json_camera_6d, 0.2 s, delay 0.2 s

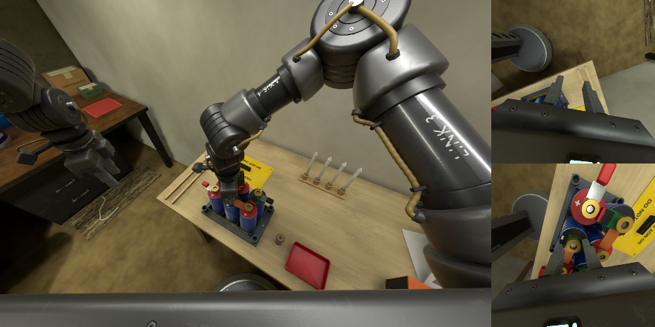R -48 107 545, 0 64 76, -8 -76 64, 35. L -374 36 463, 0 65 76, -39 -70 60, 37. Base. Camera 674, 0 -65 -76
{"right": {"position": [-0.048, 0.107, 0.545], "rotation": [-0.997, 0.060, -0.049, -0.078, -0.762, 0.643], "gripper": 0.035}, "left": {"position": [-0.374, 0.036, 0.463], "rotation": [-0.920, 0.295, -0.258, -0.392, -0.700, 0.597], "gripper": 0.037}, "base": [0.000, 0.000, 0.000]}

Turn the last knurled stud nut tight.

{"right": {"position": [-0.049, 0.106, 0.545], "rotation": [-0.486, 0.667, -0.565, -0.874, -0.373, 0.311], "gripper": 0.035}, "left": {"position": [-0.374, 0.036, 0.463], "rotation": [-0.920, 0.295, -0.259, -0.392, -0.700, 0.597], "gripper": 0.037}, "base": [0.000, 0.000, 0.000]}
